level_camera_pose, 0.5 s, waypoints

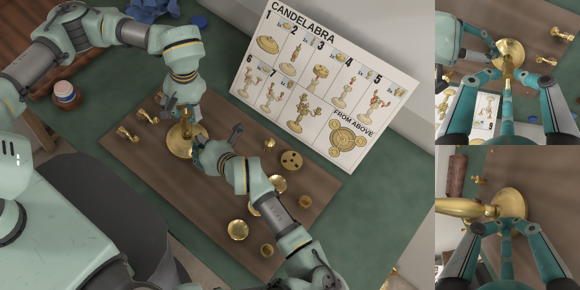R -21 964 509, -47 62 63, 37 78 -50, 0, tips 0 -9 147, 6 0 147, -6 0 147. L -51 852 545, 0 100 0, -99 0 -10, 25, tips 0 21 147, 17 -10 147, -17 -10 147. Base. Camera 1011, 3 88 47, 100 -3 0
R495741377453562563537578450000t500500500i500500500m500500500 L487713386500600500401500490025t500500500i500500500m500500500 B500500500

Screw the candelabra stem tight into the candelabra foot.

R495742377453563562537578449000t500512494i485494491m515495491 L487713386500600500401500510008t500491495i490506494m509505494
